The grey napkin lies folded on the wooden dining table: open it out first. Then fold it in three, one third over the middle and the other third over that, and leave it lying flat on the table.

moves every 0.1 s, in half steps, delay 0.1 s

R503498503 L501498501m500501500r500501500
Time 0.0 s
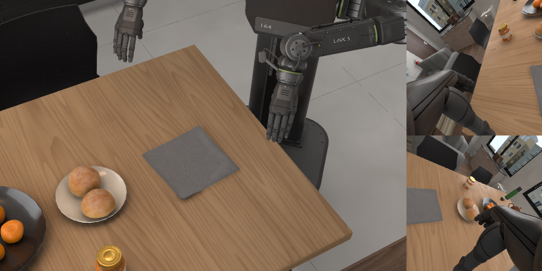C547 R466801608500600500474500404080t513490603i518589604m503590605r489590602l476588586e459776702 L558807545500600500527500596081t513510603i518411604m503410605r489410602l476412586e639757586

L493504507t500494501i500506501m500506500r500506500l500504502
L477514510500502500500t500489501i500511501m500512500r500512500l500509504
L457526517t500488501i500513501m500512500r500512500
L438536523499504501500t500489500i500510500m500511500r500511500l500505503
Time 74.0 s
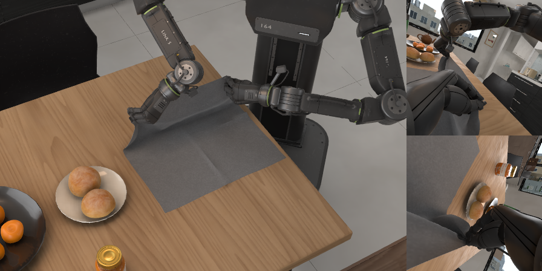C547 R468837578425558532480526406000t512534606i519544606m503537604r490539602l477540592e472766640 L534839617454535582589516543000t513466606i519455606m503459605r490462603l477460592e649836591

R493502517496504498500 L495500521
R498500507
hold
hold
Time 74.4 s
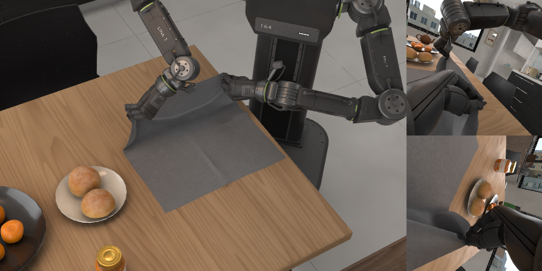C547 R466837580426560532479524405000t512534606i519544606m503537604r490539602l477540592e469767644 L533839620454537581589516543000t513466606i519455606m503459605r490462603l477460592e647835589

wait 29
R508502491504496502500 L507504493
R515510478507494505500 L514512482
R524522460512492508500 L523522469497500497500
R531534448515490511500 L531532459495500497500
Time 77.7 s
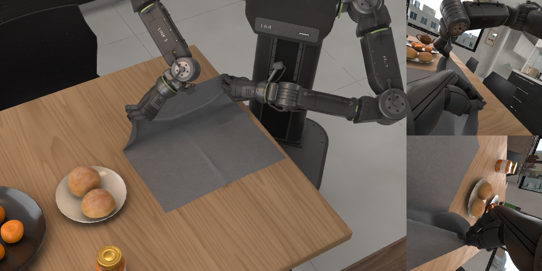C547 R467838579426559532480526406000t512534606i519544606m503537604r490539602l477540592e470767643 L533840619454537581589516543000t513466606i519455606m503459605r490462603l477460592e648835590

R535546440519490512500 L534544451489500494500
R538558437520490514500 L535552450484500491500
R536566441519494512500 L533556452478502487500
R533570447518496511500e567556422 L529554458473502484500
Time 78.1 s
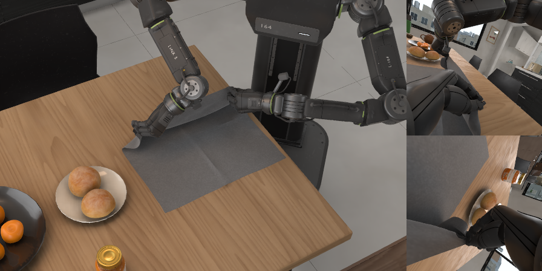C547 R471844570421550534482534408000t512534606i519544606m503537604r490539602l477540592e478771630 L538846612455542579589515543000t513466606i519455606m503459605r490462603l477460592e652837592

R527566452512498508500e560556436 L526552463468502483500
R524560457508498503500e553552448 L523546472467502481500
R522552462504500502500 L518540476466502480500
R519544467503500500500 L517534480467502481500
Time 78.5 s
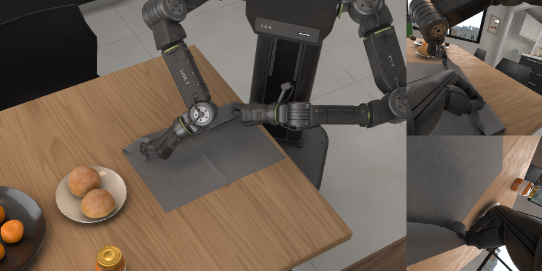C547 R477856561418543538481541411000t512534606i519544606m503537604r490539602l477540592e490781617 L542856604460559570591514540000t513466606i519455606m503459606r490462603l477460592e655833591

R514534474 L514526485471502483500
R508526482 L510518491474500486500
R503516489 L507512496481500488500
R502508493 L503506500486500491500
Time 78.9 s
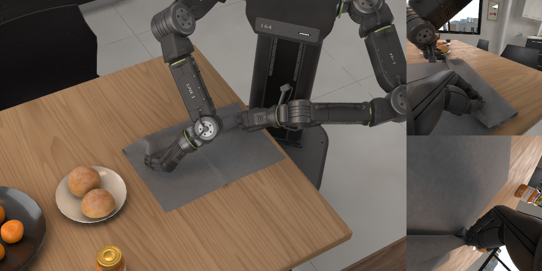C547 R479862557418542539480543412000t512534606i519544606m503537604r490539602l477540592e494787614 L544861601466572560592512537000t513466606i519454606m503459605r490462603l477460592e655829589

hold
R499500501500500500500
hold
R497498503
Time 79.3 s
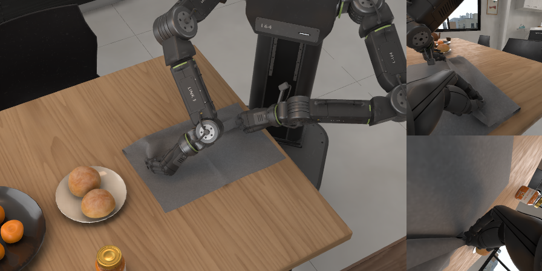C547 R480863556418542538480542412000t512534606i519544606m503537604r490539602l477540592e494787614 L545862600468576557592511537000t513466606i519454606m503459605r490462603l477460592e655829588

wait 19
R500498497t502515495i498491497m500501500r500501500l499501500
R503496492t501504497i499499499m500507501r499506500l499505501
R508492482499500499500t500491499i499511501m500515502r499515501l498515501
R514488471497502497500t501486499i500513500m499517501r500516501l500519499
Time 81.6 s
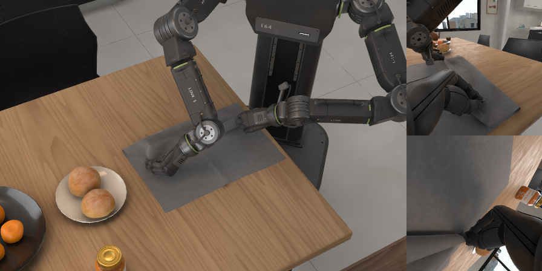C547 R480863555418542539480543412000t512534605i518544606m503541604r489542602l476543593e495788613 L545862601469576557592510537000t513466606i519455606m503459605r490462603l477460592e655829588

R519482464493506493500t501486499i500515499m500513500r501510500l501512499
R521478463489512488500t500492500i500509499m500508500r501507499
R519476467485518484500t500497500i500503499r500504499l501503500
R516476473481522479500
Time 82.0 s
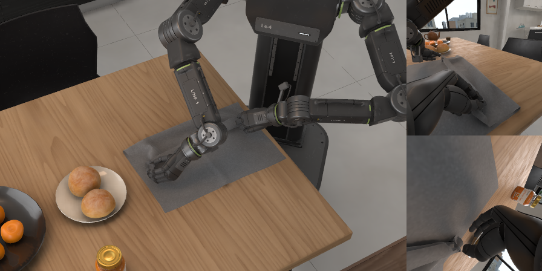C547 R483860549422547541478540411025t513520604i518559606m503557605r490556602l477558592e498789612 L545862601469576557592510537000t513466606i519455606m503460605r490462603l477460592e655828588

R511478479477526475500t500501500
R509478484475528472500
R508480488473530470500
R506480489472530471500
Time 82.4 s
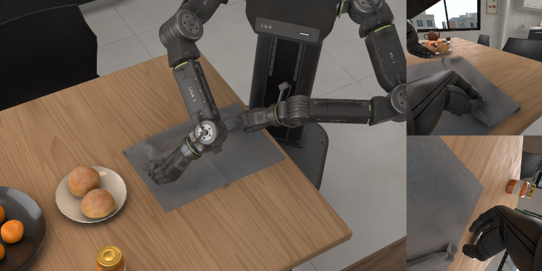C547 R485857546438564544469532410024t513521604i518557606m503558605r489558602l477560592e497789612 L545862601469576557592510537000t513466606i519455606m503460605r490462603l477460592e655828588

R508482491472530471500e485492508
R506482492470530473500e482486513
R506482495469530471500
R504484496468528473500
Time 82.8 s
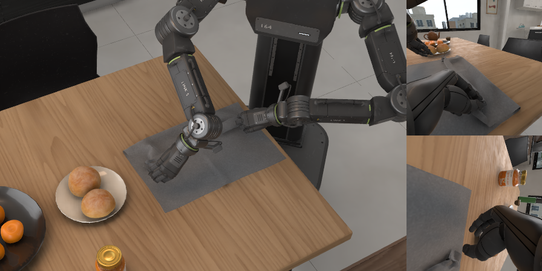C547 R487855544454578542460525412024t513521604i518557606m503558605r489558602l477560592e495787613 L545862601469576557592510537000t513466606i519455606m503460605r490462603l477460592e655829588

R502484496468528473500
R501488499468528473500
R501488499465528472500
R501490501463526474500 L501500501
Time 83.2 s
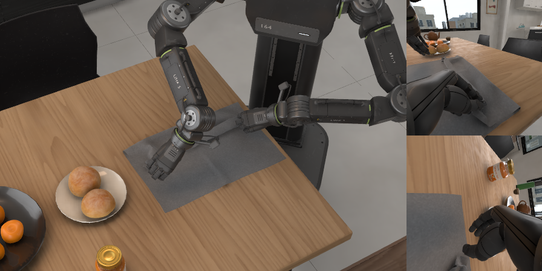C547 R488854543473590533449516415024t513521604i518557606m503558605r489558602l477560592e490785616 L545862601469576557592510537000t513466606i519455606m503460605r490462603l477460592e655829588

R500490503465526475500
R500492503465524475500
R498494504467524478500
R500496506468520483500
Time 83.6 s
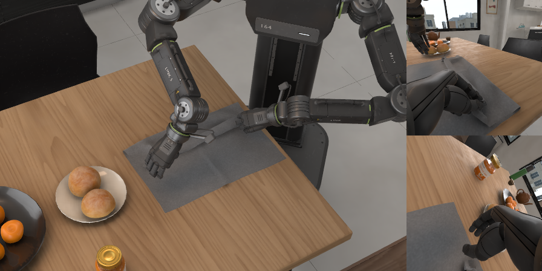C547 R489853542490598517439507421024t513521604i518558606m503558605r489558602l477560592e483784622 L545862601469576557592510537000t513466606i519455606m503460605r490462603l477460592e655829588

R501496504473518484500
R501496504477514489500e482498516
R500498503485510492500
hold
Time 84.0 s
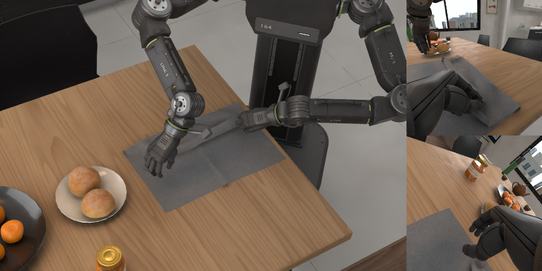C547 R489852542499600501432500427024t513521604i518558606m503558605r489558602l477560592e478784626 L545862601469576557592510537000t513466606i519455606m503460605r490462603l477460592e655829588

hold
R500498503499500499500
hold
hold
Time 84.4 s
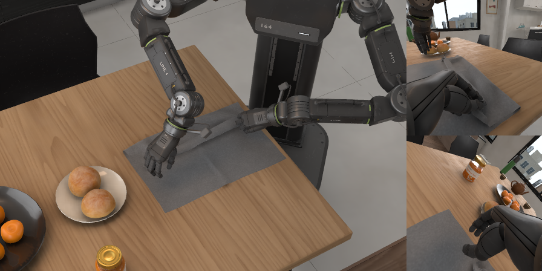C547 R489852542500600500431500427024t513521604i518558606m503558605r489558602l477560592e477784627 L545862601469576557592510537000t513466606i519455606m503460605r490462603l477460592e655828588

R501498501
hold
R503498503t500497500i500503500m500502500r500503500l500503500
R505496512499492501500t500492500i500509500m500508500r500508500l500508500
R507492523497482503500t500487500i500513500m500513500r500513500l500513500
